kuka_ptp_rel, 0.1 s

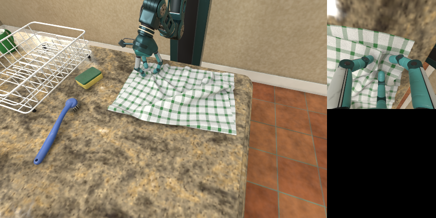R joints 2 14 125 -11 -100 -169, 460 -35 17, 0 0 -100, -95 33 0, 44, tips 0 -30 153, 26 15 152, -26 15 153. Torso joints 675. Camera 988 247 498, -57 -24 -79, -34 94 -4

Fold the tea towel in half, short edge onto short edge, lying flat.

PTP_REL {A1 -0.01, A2 -0.01, A3 0.05, A4 -0.01, A5 -0.03, A6 0.00}
GRIP(37.5)
SET_thumb({thumb_x 0.0, thumb_y 5.8, thumb_z -0.2})
SET_index({index_x -4.6, index_y -1.8, index_z -0.2})
SET_middle({middle_x 5.5, middle_y -2.7, middle_z -0.1})
